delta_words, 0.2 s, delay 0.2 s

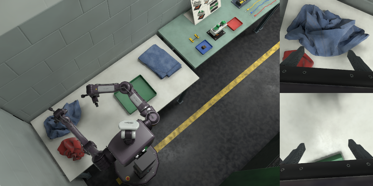R -378 1967 694, -5 100 -2, -35 0 94, 110. L -655 1957 534, -21 97 14, 57 0 82, 110. Base. Camera 2206, 1 93 36, 100 -1 0

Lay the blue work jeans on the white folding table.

R up 2 tipaway 0 L up 1 near 1 tipaway 0 B555533485
